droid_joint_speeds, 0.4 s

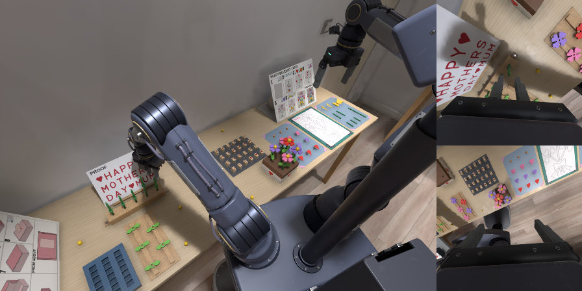R joints -36 7 -26 76 -17 100 8, 401 -251 521, 0 0 -100, 0 -100 0, 110. L joints 20 33 -11 94 -17 45 -56, 446 421 165, 0 0 -100, -63 -78 0, 24. Torso joints 594. Base. Camera -150 361 924, 65 -24 -73, -30 -95 4

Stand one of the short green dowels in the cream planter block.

[0.00, 0.00, 0.00, 0.00, 0.00, 0.00, 0.00, 0.00, 0.03, 0.19, -0.02, -0.01, -0.02, -0.18, 0.04, 0.78, 0.000, 0.000, 0.000, 0.000]
